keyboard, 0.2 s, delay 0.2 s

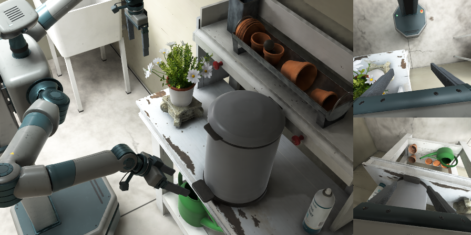R 1 1148 796, 65 74 17, -44 18 88, 104. L -169 1021 1426, 0 100 0, -51 0 86, 128. Camera 1280, 0 72 69, 100 0 0

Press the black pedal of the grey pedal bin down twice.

R> z24
